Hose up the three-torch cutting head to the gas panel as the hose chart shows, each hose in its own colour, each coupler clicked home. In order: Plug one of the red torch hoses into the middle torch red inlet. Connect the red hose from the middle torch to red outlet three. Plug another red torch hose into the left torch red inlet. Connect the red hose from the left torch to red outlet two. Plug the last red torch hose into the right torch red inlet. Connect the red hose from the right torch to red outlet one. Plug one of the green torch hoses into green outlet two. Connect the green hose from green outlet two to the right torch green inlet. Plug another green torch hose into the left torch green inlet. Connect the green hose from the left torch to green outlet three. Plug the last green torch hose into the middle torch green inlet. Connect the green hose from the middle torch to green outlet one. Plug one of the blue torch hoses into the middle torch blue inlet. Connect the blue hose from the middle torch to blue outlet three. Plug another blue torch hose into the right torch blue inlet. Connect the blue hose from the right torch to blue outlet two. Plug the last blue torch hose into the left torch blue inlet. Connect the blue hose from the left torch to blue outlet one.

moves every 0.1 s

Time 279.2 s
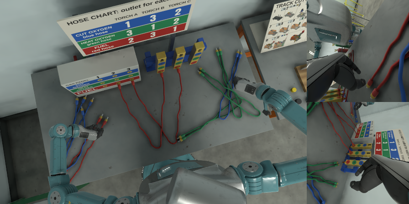C579 R600751322513576563402500521010t515529624i515565625m507544574e663702234 L427799269530584546412505548010t515471624i515436625m506456574e406748193

hold
hold
hold
L502509503
L503518506500501500500
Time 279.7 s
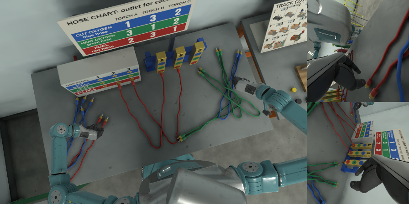C579 R600751322513576563402500521010t515529624i515565625m507544574e663702234 L427800269529584546412504548010t515471624i515436625m506456574e407749194

L504523506
L502524504e505507508
L501520502
L500513501
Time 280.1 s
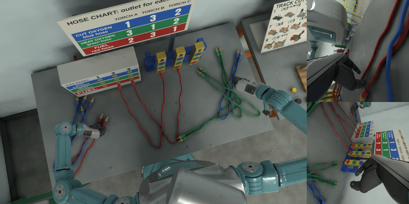C579 R600751322513576563402500521010t515529624i515565625m507544574e663702234 L428810271530584545413505549010t515471624i515436625m506456574e409753198

hold
L500502500
hold
Lt502499500i500502500
Lt501497500i500504500
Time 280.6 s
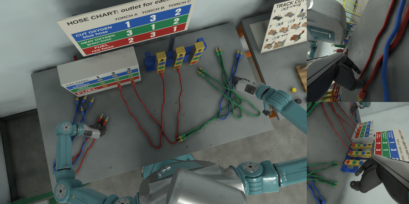C579 R600751322513576563402500521010t515529624i515565625m507544574e663702234 L428811271530584546413504549009t514470624i515436625m506456574e409754198

hold
Lt501497500i500504500
Lt501496500i500504500
Li501504500
Lt502496500i501505500
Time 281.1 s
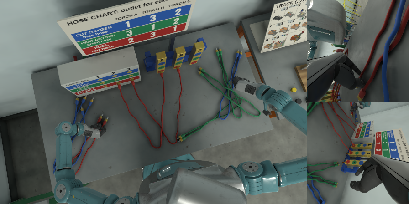C579 R600751322513576563402500521010t515529624i515565625m507544574e663702234 L428811271530584546413504549004t513468624i516441625m506456574e409754198

Lt502496500i501505500
Li500506500
Lt501497500i501507499
Lt501496501i501507499
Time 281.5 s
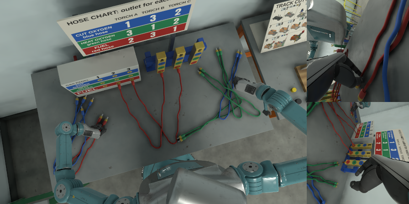C579 R601751322513576563402500521010t515529624i515565625m507544574e663702234 L428811271530584545413505549000t514464624i516444626m506456574e409754198

Li501508498
Lt501496499
Lt502482494i504522492m500500498
Lt504471487i507533484m500500497
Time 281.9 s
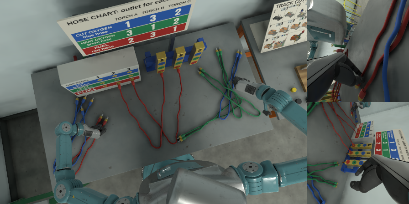C579 R601751322513576563402500521010t515529624i515565625m507544574e663702234 L428811271530584545413504549000t514464625i516445626m506456574e409754198

Lt505466484i508536481m500500497
Li507535481m500500497
Lm500500497
Lm500500497
Lm500500497
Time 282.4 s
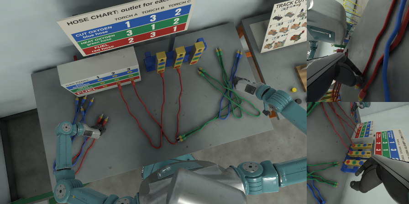C579 R601751322513576563402500521010t515529624i515565625m507544574e663702234 L428811271530584546413504549000t515463625i516446626m506456569e409754198

L500499500m500500497
L500494500m500500497
L502484502t504469486i507533483m500500497
L506472505t503476490i505526488m500500497
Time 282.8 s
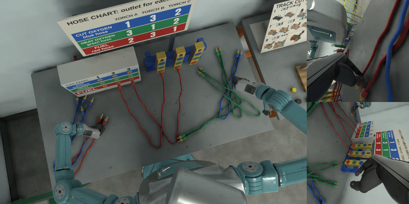C579 R600751322513576563402500521010t515529624i515565625m507544574e663702234 L429808271530584545413504549000t515463625i516446626m506456565e409753198

L516467511500499500500t502483494i503519493
L531472521500497501500m500499498
L543480528500494501500i503520492
L549487529500491501500t500480493i500521491
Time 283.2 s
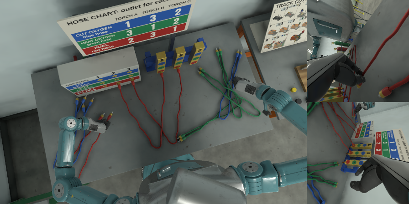C579 R600751322513576563402500521010t515529624i515565625m507544574e663702234 L440797279526585546411503545000t517464625i520446626m506455562e409752201

L540492523500491500500t500481493i500520492
L521496511t502479492i504523490
L506499503t502480493i503522491
L500500500t502482494i503519493
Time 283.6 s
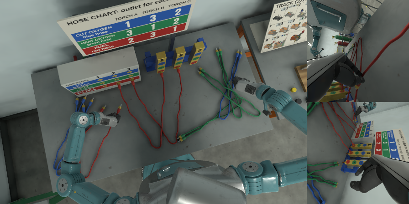C579 R600751322513576563402500521010t515529624i515565625m507544574e663702234 L451794285522585548407503538000t515464625i516446626m506455562e411754205

hold
hold
L500500500500499500500
hold
